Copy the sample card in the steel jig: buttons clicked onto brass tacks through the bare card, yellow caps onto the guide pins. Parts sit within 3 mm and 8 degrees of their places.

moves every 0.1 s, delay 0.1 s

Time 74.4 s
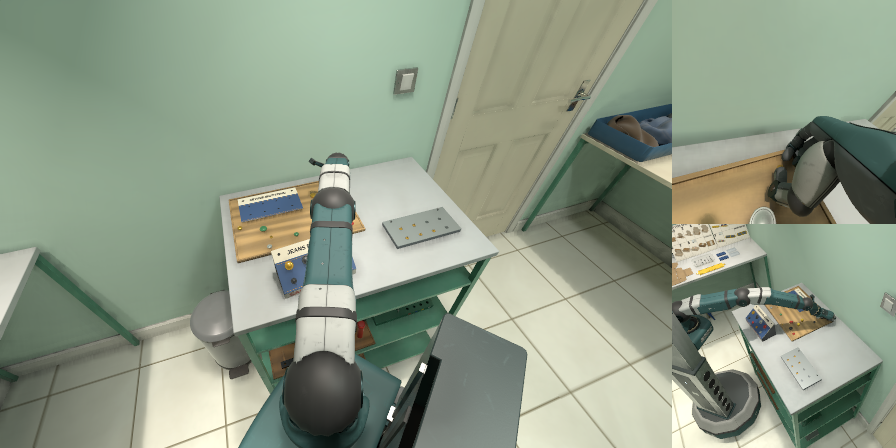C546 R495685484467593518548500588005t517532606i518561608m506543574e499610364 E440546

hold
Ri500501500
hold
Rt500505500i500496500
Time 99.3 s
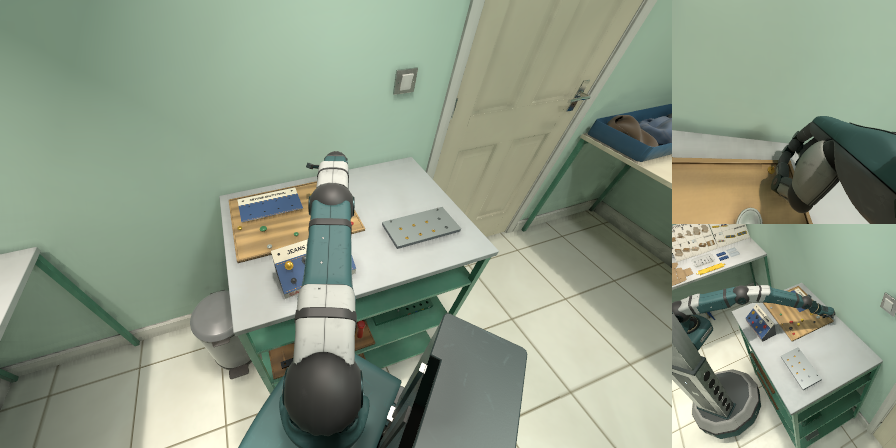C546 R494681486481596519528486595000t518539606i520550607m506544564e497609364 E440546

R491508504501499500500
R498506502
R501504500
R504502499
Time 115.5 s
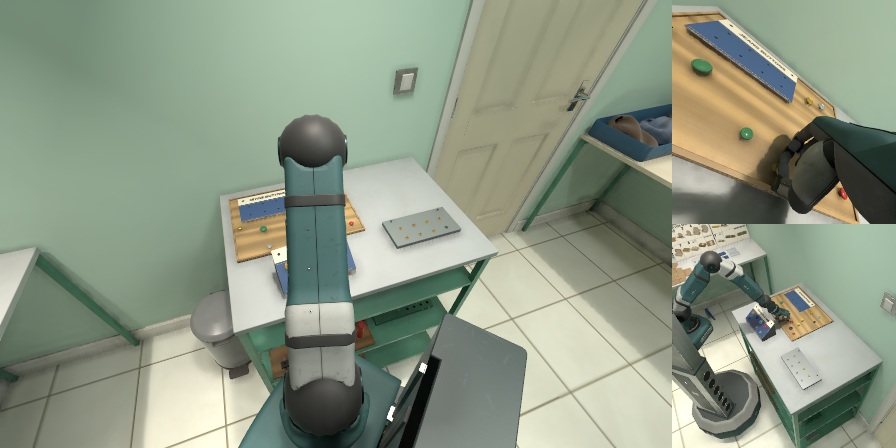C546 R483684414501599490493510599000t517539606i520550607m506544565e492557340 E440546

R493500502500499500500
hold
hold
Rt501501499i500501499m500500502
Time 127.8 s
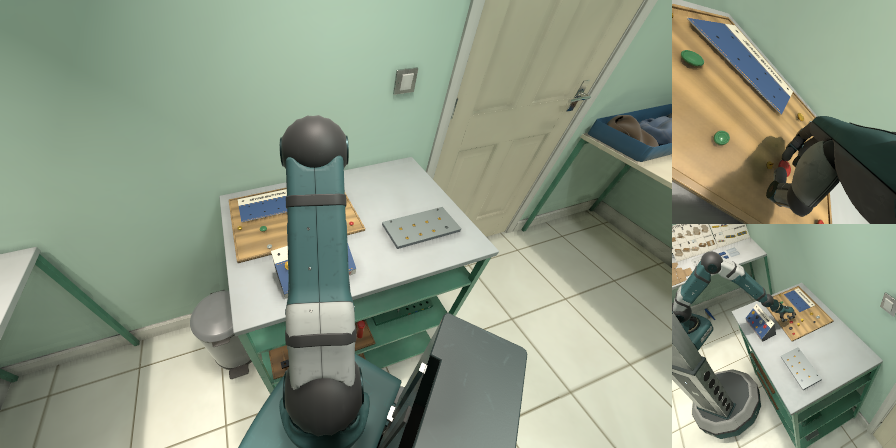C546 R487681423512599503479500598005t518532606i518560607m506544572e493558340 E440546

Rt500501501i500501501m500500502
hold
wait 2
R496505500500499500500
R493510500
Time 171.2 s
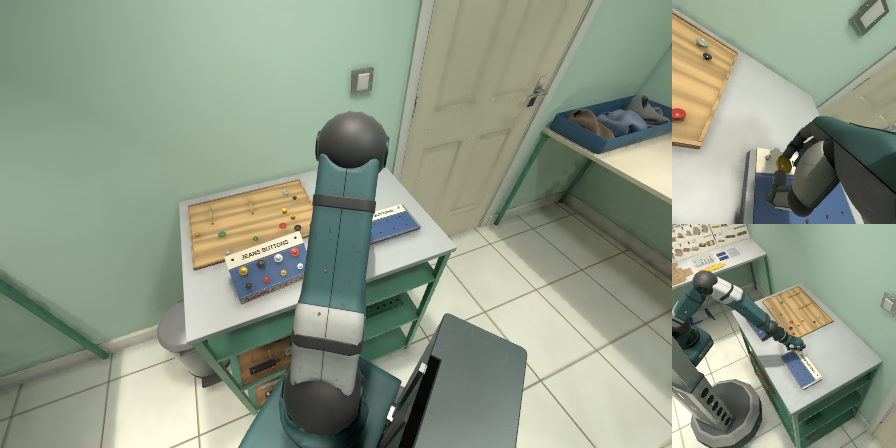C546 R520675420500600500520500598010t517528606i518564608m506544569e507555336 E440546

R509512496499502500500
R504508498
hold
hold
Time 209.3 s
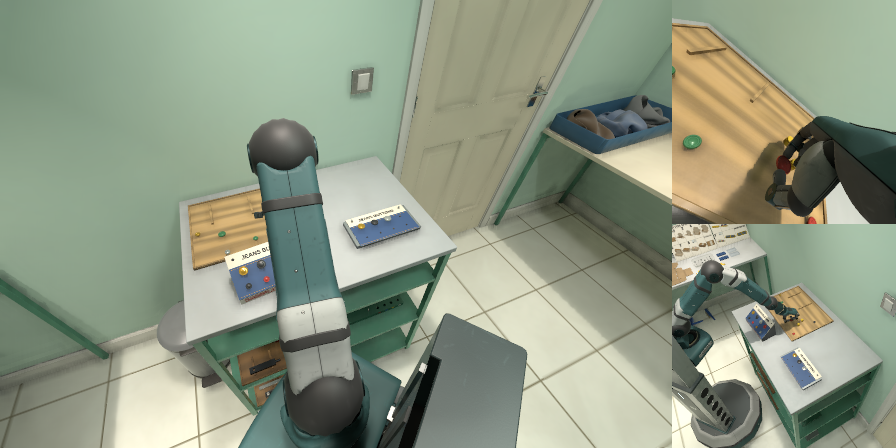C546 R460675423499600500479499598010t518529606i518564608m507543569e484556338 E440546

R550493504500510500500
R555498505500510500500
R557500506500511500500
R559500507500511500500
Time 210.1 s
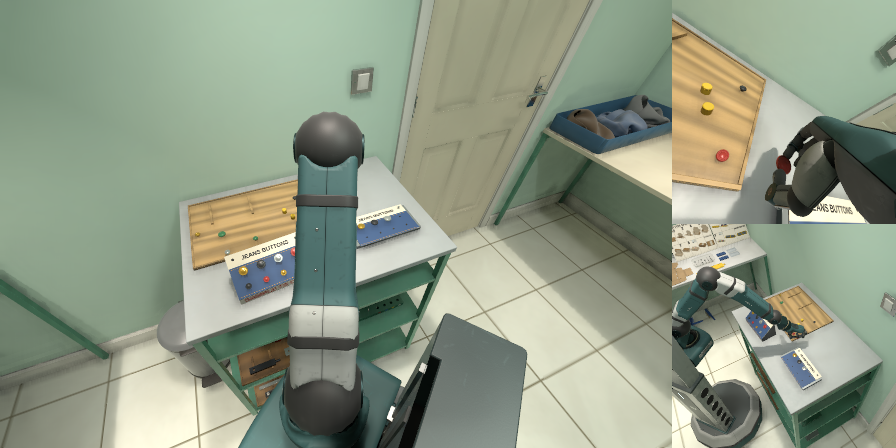C546 R504673427500600500508500600010t518529606i518564608m507543568e502556338 E440546

R560500504500511500500
R559500505500510499500
R559500505500510499500
R558500505500510499500
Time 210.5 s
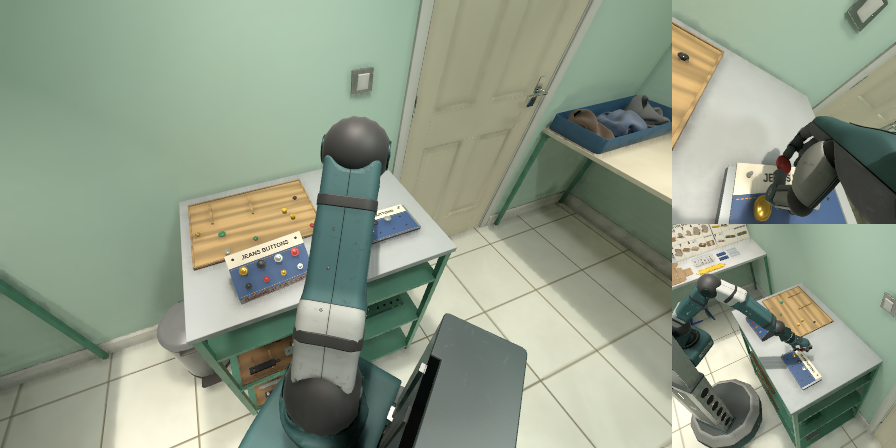C546 R527672430499600500523500597010t518529606i518564608m507543568e511559339 E440546

R555501504500509500500
R550502503500508499500
R543505502500506499500
R535509501500505499500
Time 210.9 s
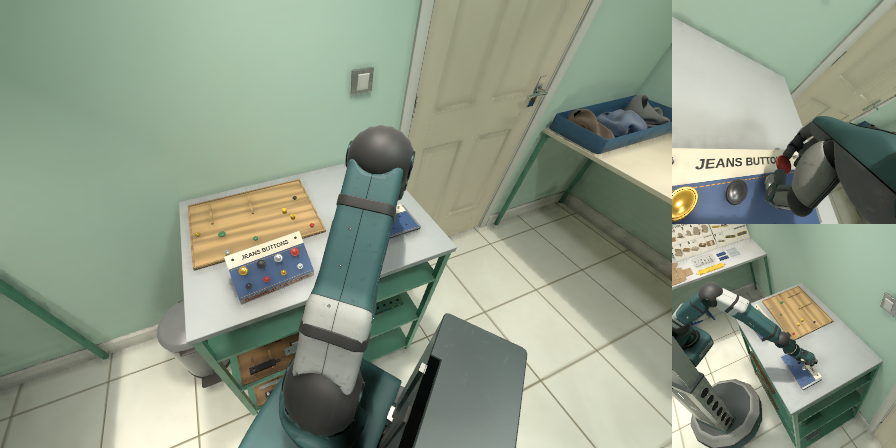C546 R548673431499600500535500594010t518529606i518564608m507543568e519563341 E440546

R525512501501504500500
R514513500
R507509500
R503505499500500500500
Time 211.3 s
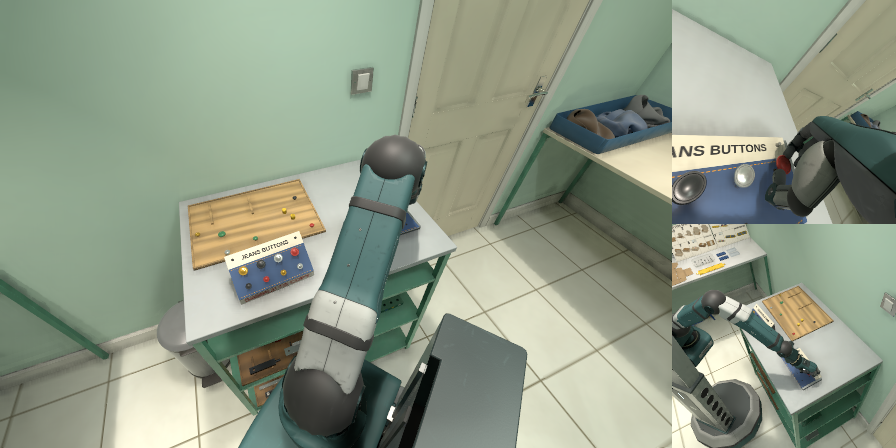C546 R557678432500600500540500592010t518529606i518564608m507543568e523568343 E440546

R501501500
hold
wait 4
R500501500
R500503501
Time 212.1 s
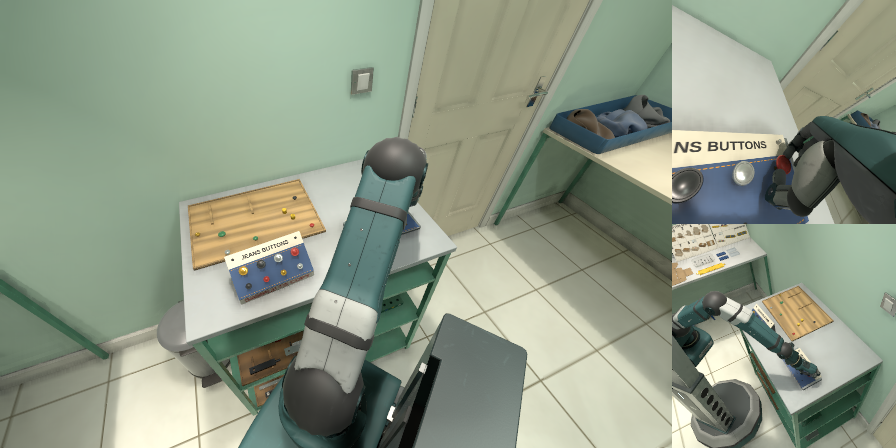C546 R557679432500600500540500592010t518529606i518564608m507543568e523568343 E440546

R500503501
R500503501
hold
hold
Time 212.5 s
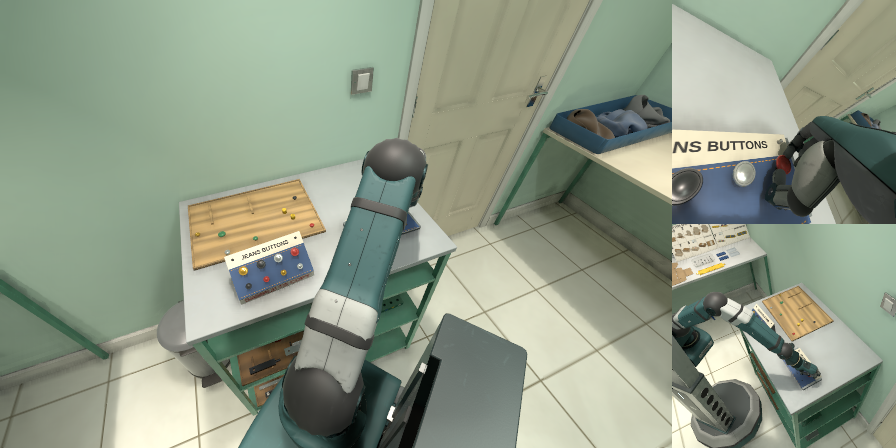C546 R557680432500600500540500592010t518529606i518564608m507543568e523569343 E440546

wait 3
R500500499
R500501499
R500502499
hold
R500502500
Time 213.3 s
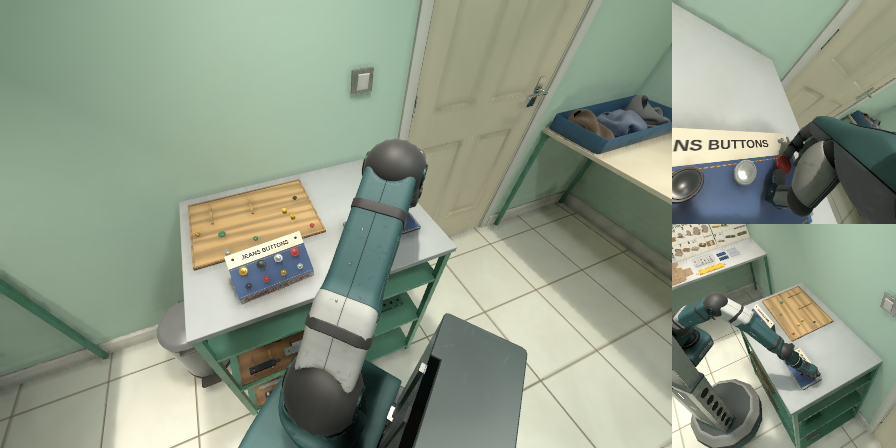C546 R557680432500600500540500592010t518529606i518564608m507543568e524569344 E440546

R500502500
R499502500
R499501500
R500501500
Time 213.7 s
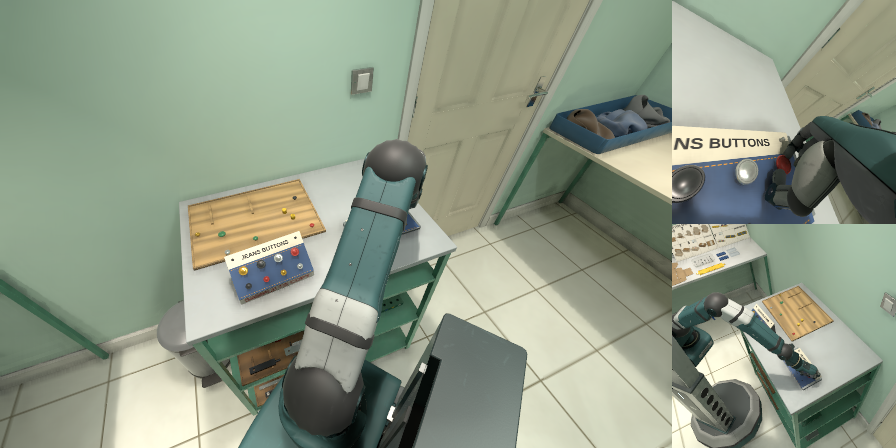C546 R557681432500600500540500592010t518529606i518564608m507543568e523569344 E440546

hold
hold
hold
hold
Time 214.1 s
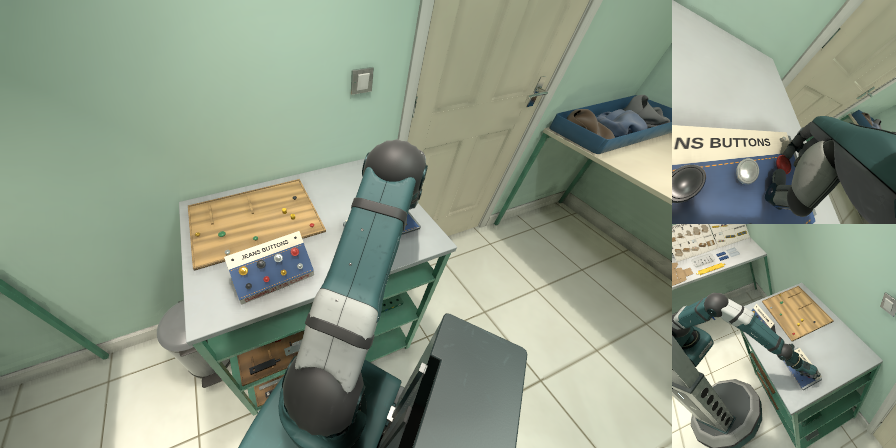C546 R557681432500600500540500592010t518529606i518564608m507543568e524570344 E440546

R500501500t499503499i501495498
R499503500t499505498i501493497m500501498
R499504500t499506498i501492497m500500497
R500504500
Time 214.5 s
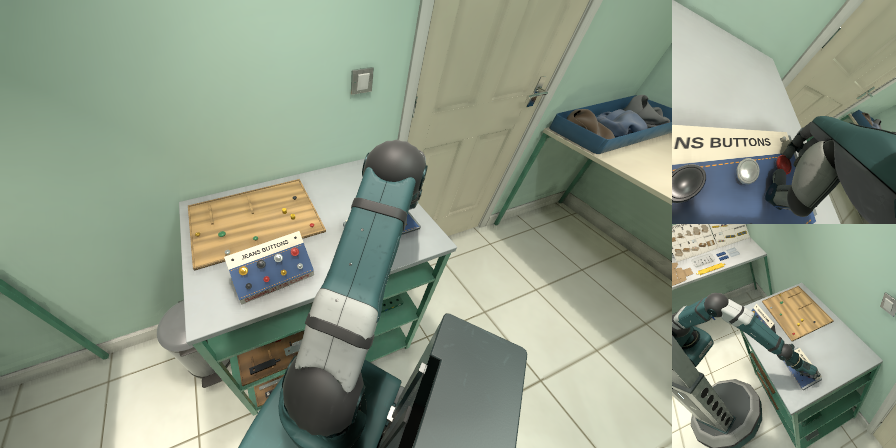C546 R557682432500600500540500592009t517529606i518563607m507544567e524570344 E440546

R500503500t500506498m500500497
R500504500
Rm500501498
hold
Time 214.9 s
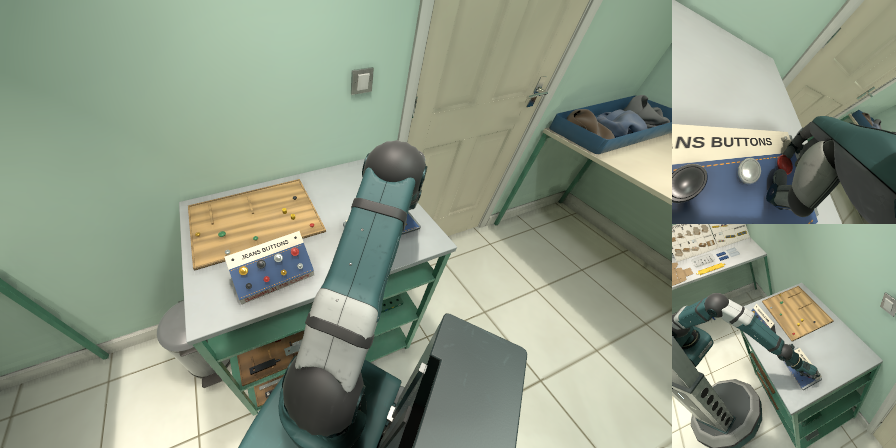C546 R557682432500600501540500592009t517530606i518563607m507544564e524570345 E440546

hold
R500502500
R500501500
R500500500
Rt501505498i501495498
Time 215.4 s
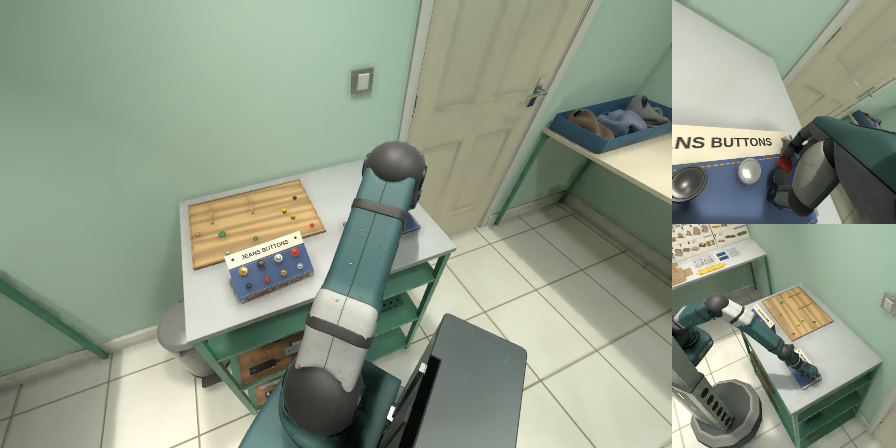C546 R557682432500600500540500592009t517530606i518563607m507545563e524570344 E440546

R500500499t500502499i500498499
Rt500499500i500501500
R501500500t499496500i500503500
Rt499494501i500504499
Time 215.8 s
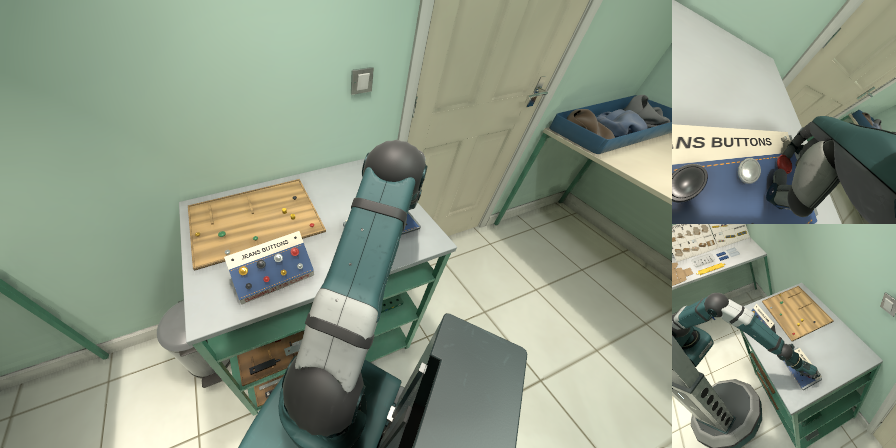C546 R557682432500600500540500592011t517529606i518565608m507545563e524570344 E440546

hold
Rt500498500i499502500m500499503
hold
hold
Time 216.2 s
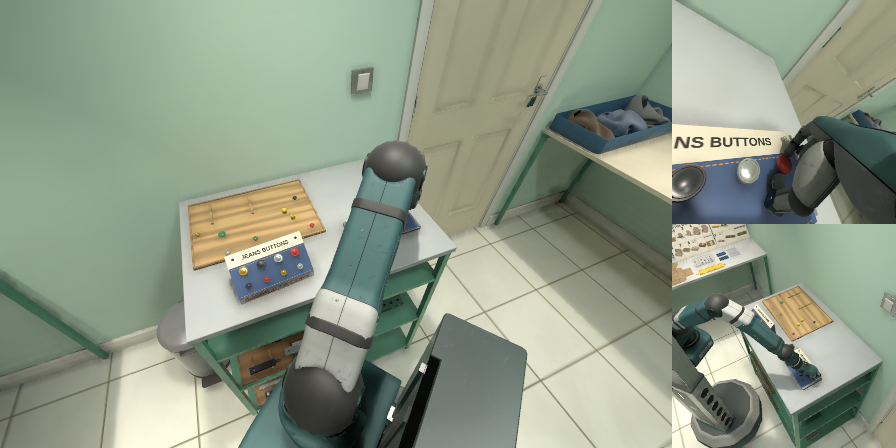C546 R557682432500600500540500592017t516524607i517569607m507544565e524570344 E440546

R500499500m500500504
Ri500501500m500500506
R500496500t501500500m500500506
R499493500m500500505
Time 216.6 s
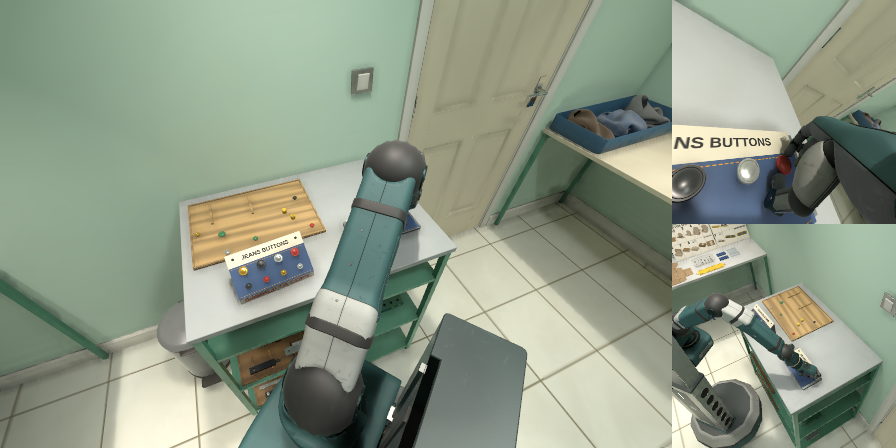C546 R557682432500600500540500592017t516524607i517569607m507543570e524570344 E440546

R496487501500499500500
R490483502500498500500t500503500i500496501
R480483505500496500500t500502499i500498500
R469487509500494500500t500503500i500497500
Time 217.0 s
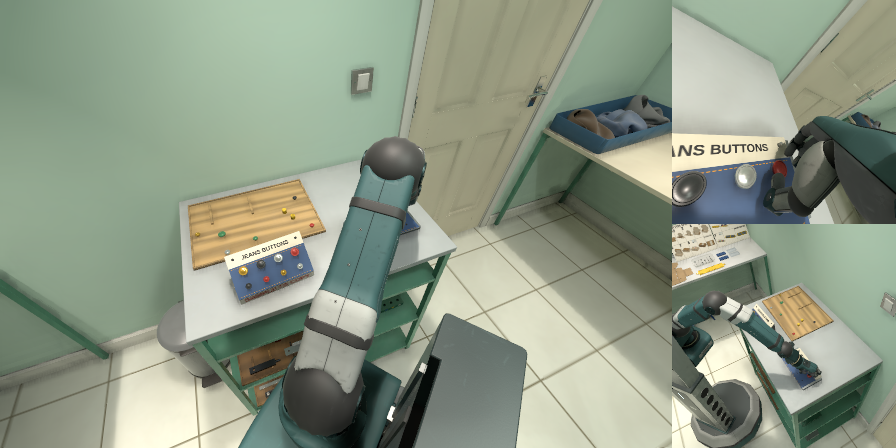C546 R554676433500600500538500593015t517525607i517568608m507543574e521566342 E440546

R458493512500492500500t500502499i500498499
R450497514500491500500t500501500i500499500
R445499515500490500500i500498499
R442500515500490500500t500499500i500500501
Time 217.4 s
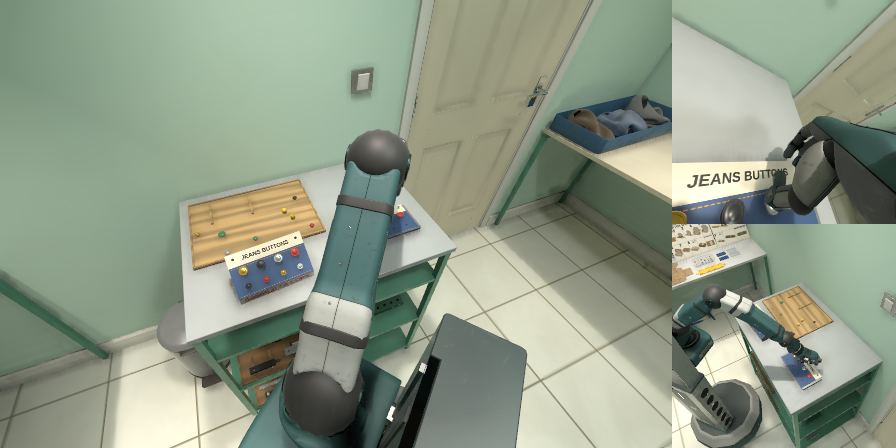C546 R537673438500600500527500596012t517528606i517566607m507543574e513565344 E440546

R441500516500490500500t500500501
R441500516500490501500
R441499517500490501500
R441499516500490500500
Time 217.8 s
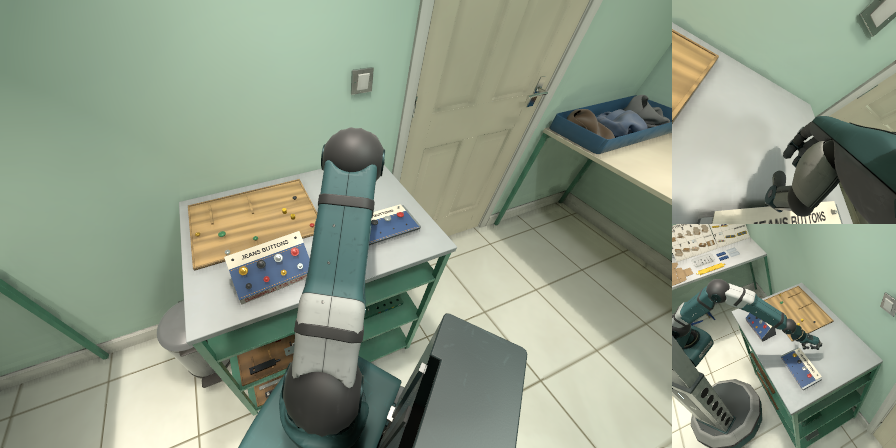C546 R514673444500600500513500599012t517527607i517566608m507543574e503566347 E440546

R442500516500490500500
R442500516500491500500
R442500516501491501500
R443501516501491500500
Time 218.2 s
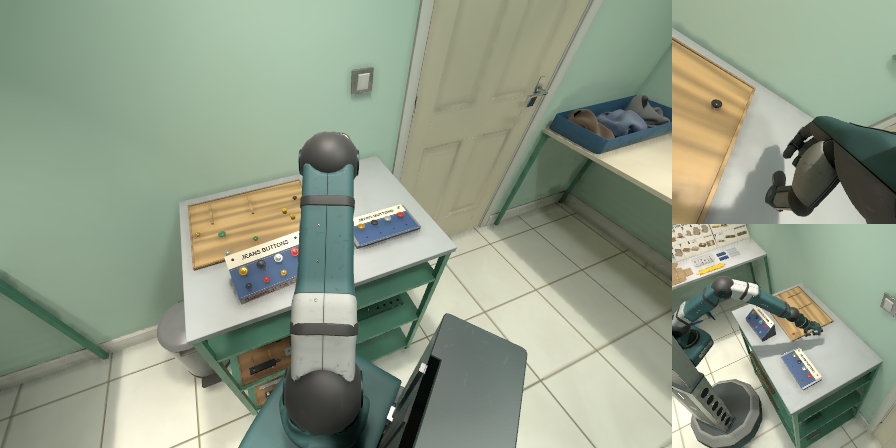C546 R491673451500600500499500600012t517527607i517566608m507543574e494571350 E440546

R447502515500492500500
R453505513500493500500
R462510510500495501500
R471513507501496500500
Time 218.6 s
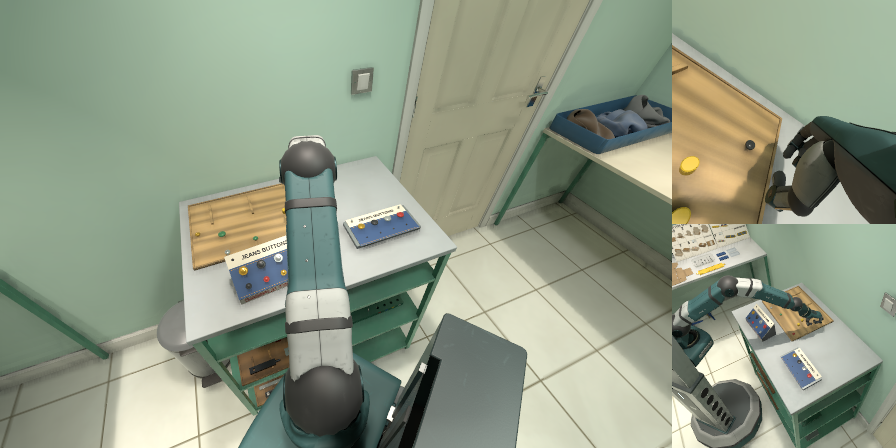C546 R471675457500600500488500599012t517528607i517566608m507543574e486578354 E440546

R482514504
R491513502501499500500
R497509500
hold
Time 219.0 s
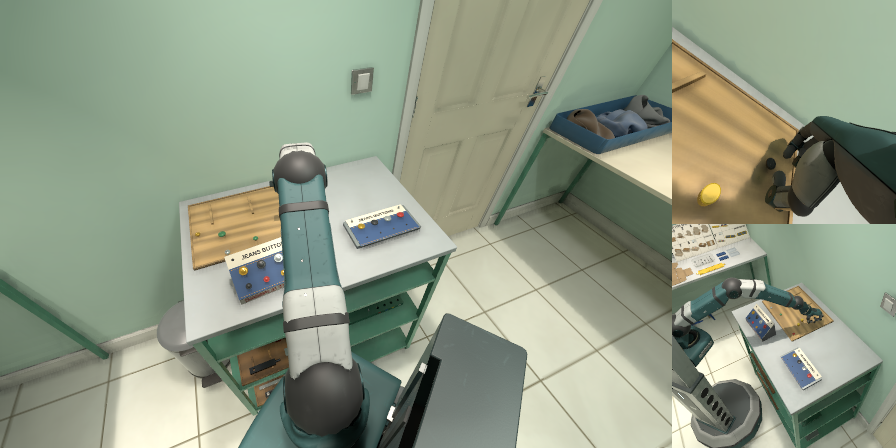C546 R464680458500600500485500599012t517528607i517566608m507543574e484582356 E440546

R499500500500500500500
hold
R500500500
hold
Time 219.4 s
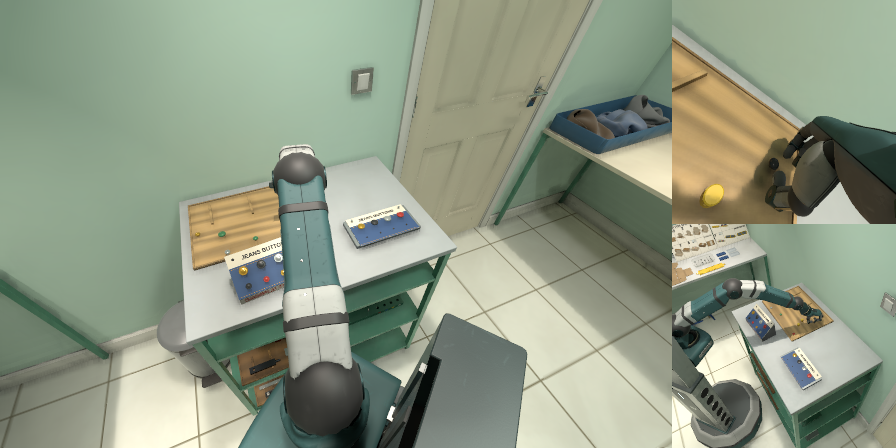C546 R464681458500600500485500599012t517527607i517566608m507543574e484582356 E440546

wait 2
R497504501
R494508501500499500500
R494510501
R497508500
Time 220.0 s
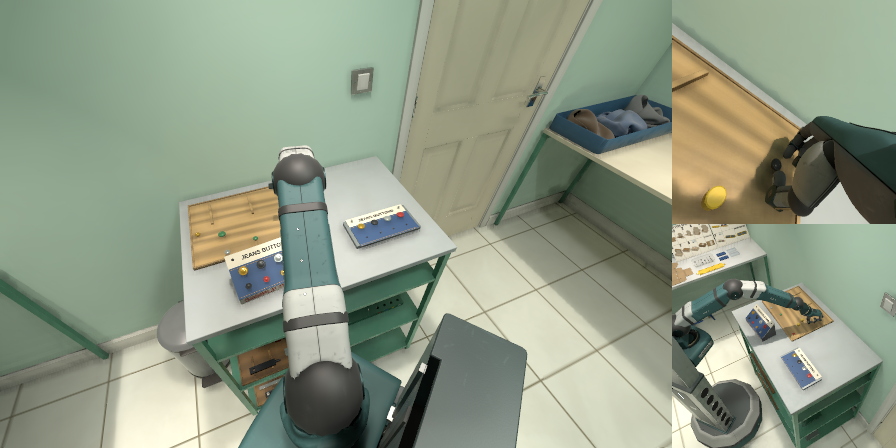C546 R463683459500600500484500599012t517527607i517566608m507543574e483585357 E440546

R499505500
R500503499
R500502500
hold
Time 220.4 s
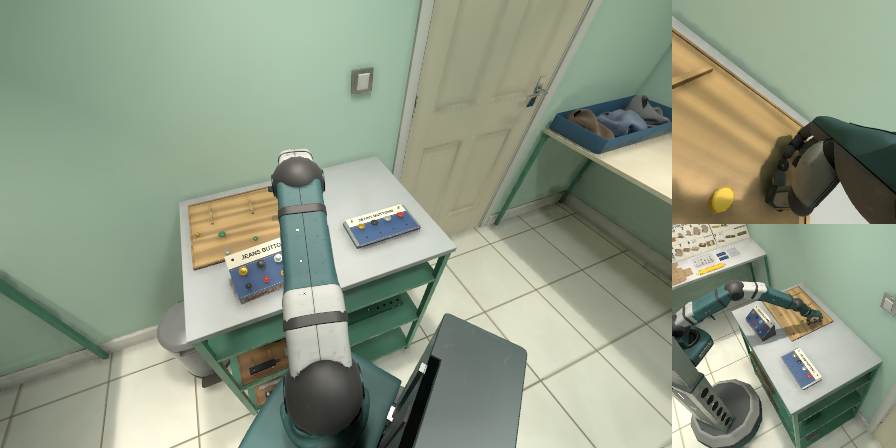C546 R462685459500600500484500599012t517527607i517566608m507543574e483586357 E440546

hold
Ri500500499
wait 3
Rt501505499i501496500
hold
Ri500496501
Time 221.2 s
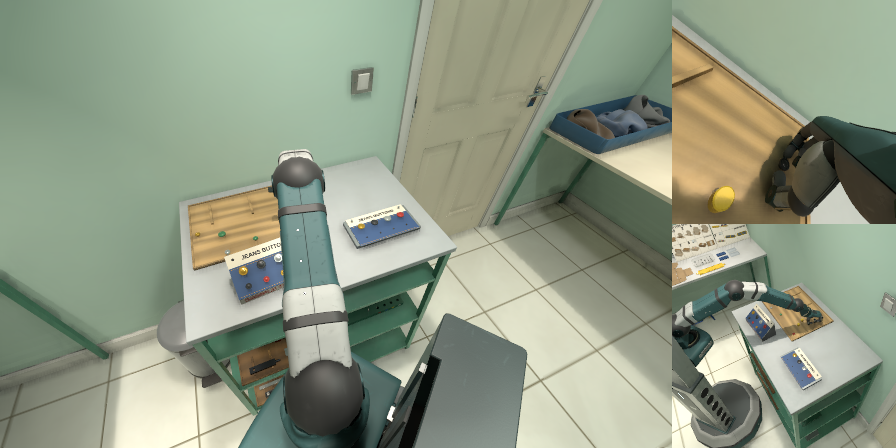C546 R462685459500600500484500599009t517530607i518564607m507543574e483586357 E440546

Rt500502500i500496501
Ri500495500
Rt500498500i500499499
Rm500500499
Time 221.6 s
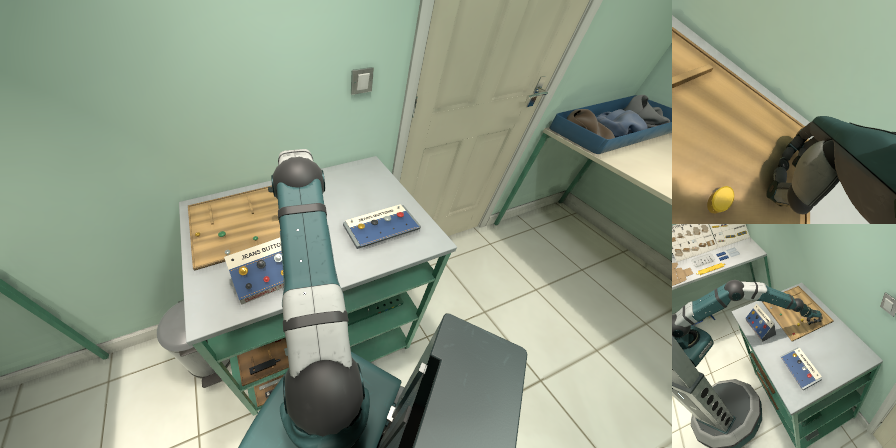C546 R462685459500600500484500599005t517532607i518560608m507543574e483586357 E440546

Ri500501499m500500498
Rt500502500i500498500
hold
hold
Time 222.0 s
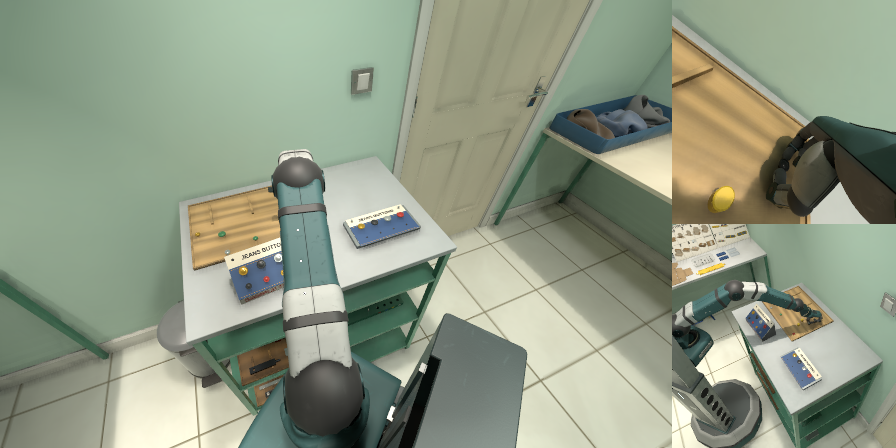C546 R462685459500600500484500599006t518531607i518561608m507543572e483586357 E440546

Rt500501499m500500499
hold
hold
hold
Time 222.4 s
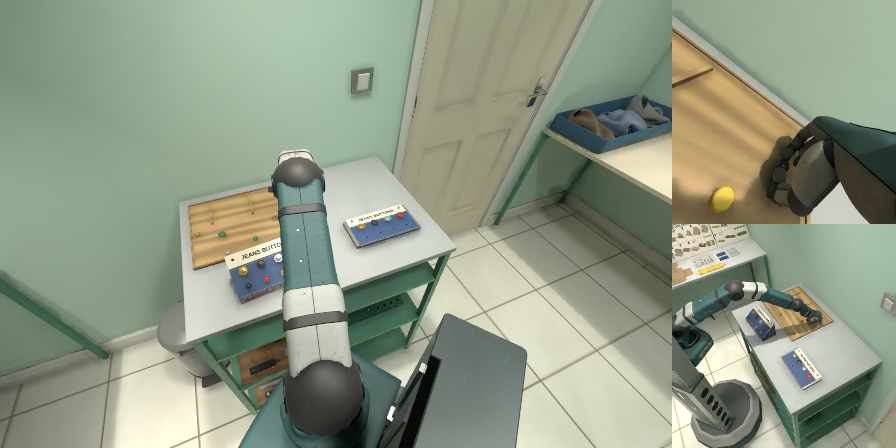C546 R462685459500600500484500599006t518531606i518560608m507543571e483586357 E440546

hold
R499498500t500501500i500498499
R500494499m500500498
R501486498t500502500i500497499
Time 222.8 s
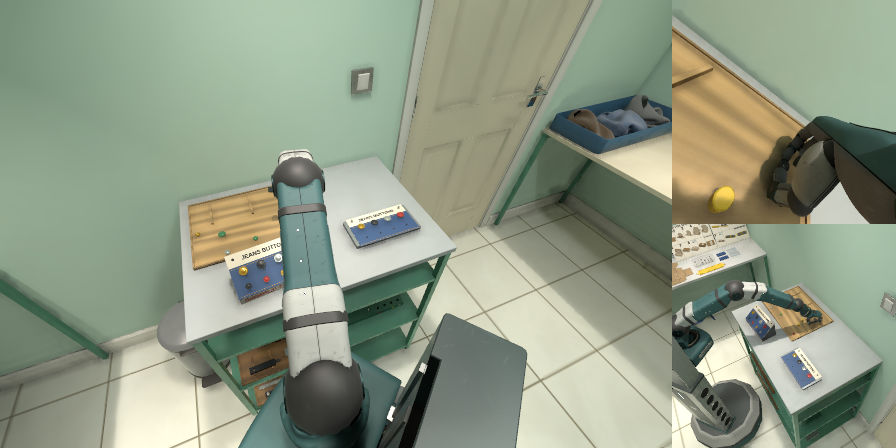C546 R462685459500600500484500599005t518531606i518560608m507543571e483585357 E440546

R505479496t500502499
R511475491500502500500m500500499
R520476484500503500500
R530483476500504500500
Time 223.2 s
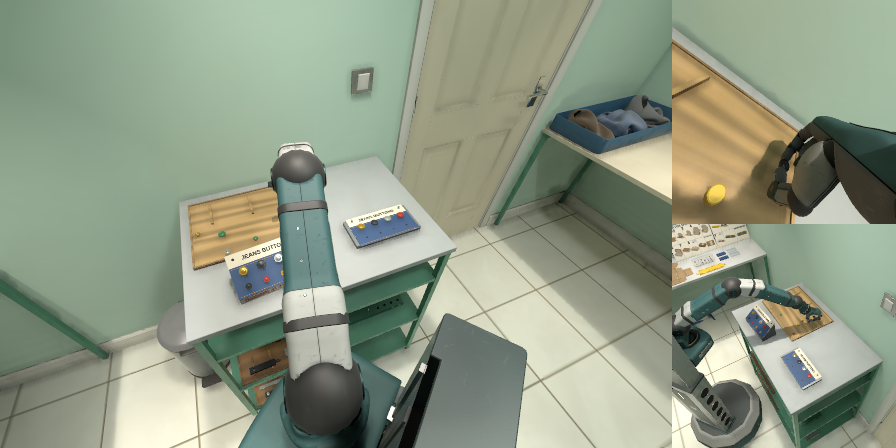C546 R465676456500600500485499599005t518532606i518560608m507543569e485576353 E440546

R538491469499506500500
R543497465499507500500
R545499465499507500500
R546500464499507500500
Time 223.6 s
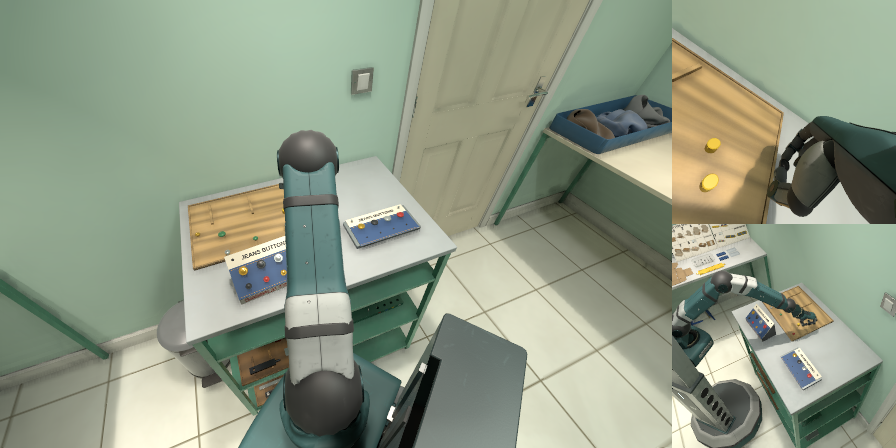C546 R481673443499600501494499600005t518532606i518560608m507543569e492563345 E440546

R547500464499508500500
R547500464499509500500
R547500464500509500500
R548500464500509499500
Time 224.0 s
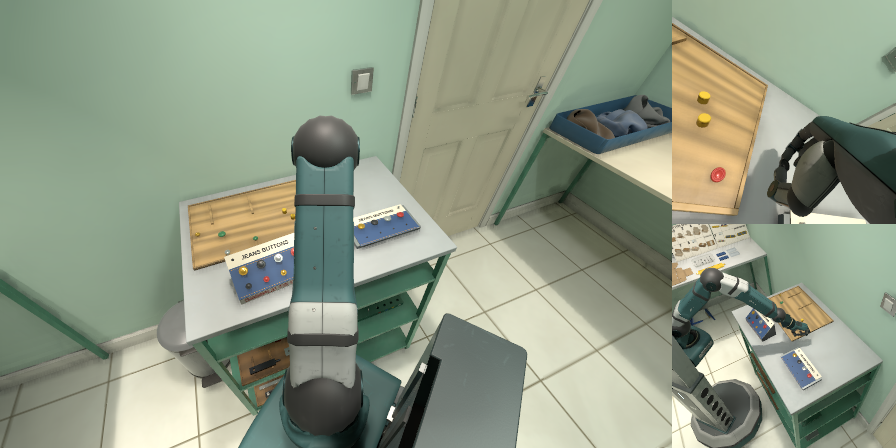C546 R499673429499600500506500600005t518532606i518560608m507543569e499555338 E440546

R547501465499509499500
R544502467499509500500
R539504470499509500500
R532507475499507500500
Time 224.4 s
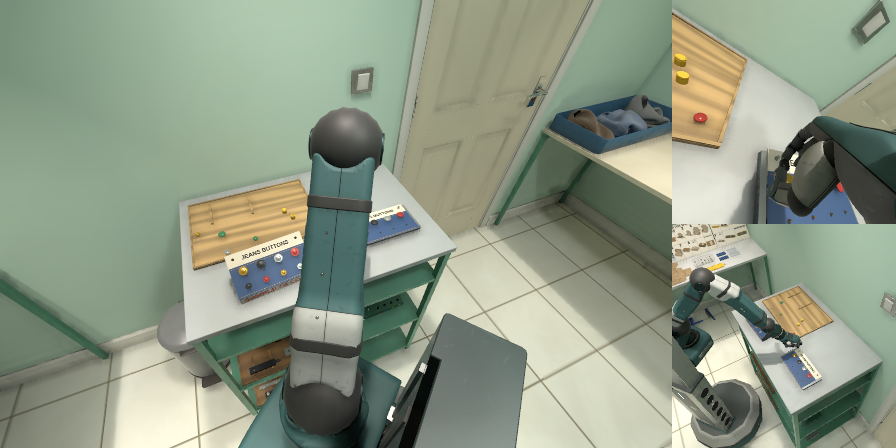C546 R517673415499600501519499598005t518532606i518560608m507543569e506551331 E440546

R525511480499505500500
R517513488500503500500
R510512493500502500500
R504508497
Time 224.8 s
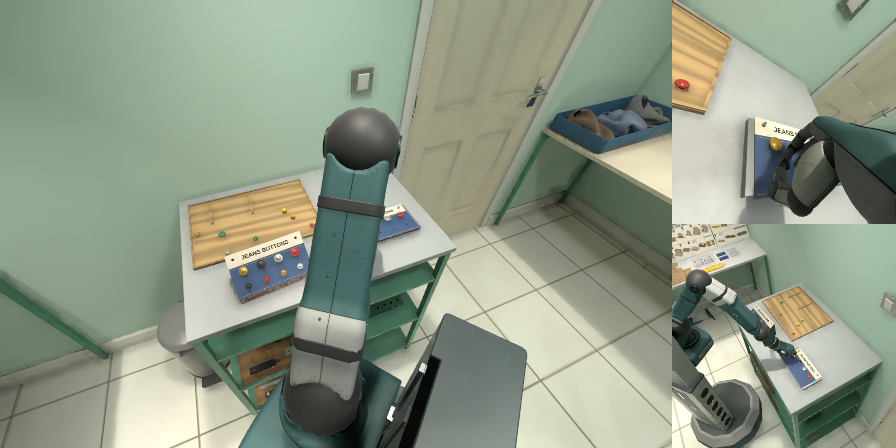C546 R525677408500600500526500597005t518532606i518560608m507543569e510552332 E440546

R502503499
hold
hold
hold
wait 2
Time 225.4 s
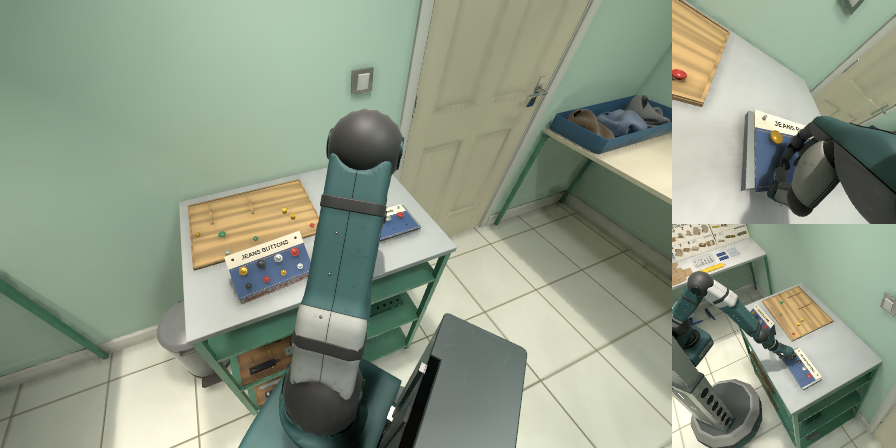C546 R526679407500600500526500597005t518532606i518560608m507543569e510552332 E440546

R502502503500500500500
R503504505
R502504504
R501502502
R500501500
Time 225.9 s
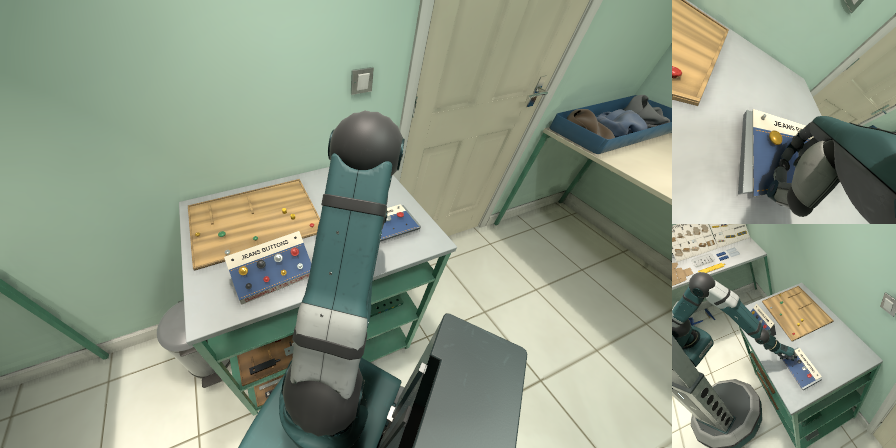C546 R527680408500600500526500597005t518532606i518560608m507543569e510553334 E440546

hold
hold
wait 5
R500501500
hold
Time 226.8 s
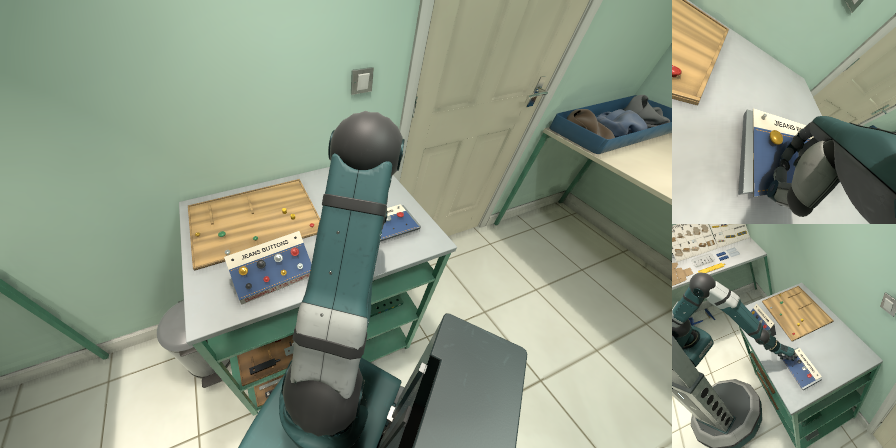C546 R527680408500600500526500597005t518532606i518560608m507543569e511554334 E440546

R500502500
hold
R499503500
hold
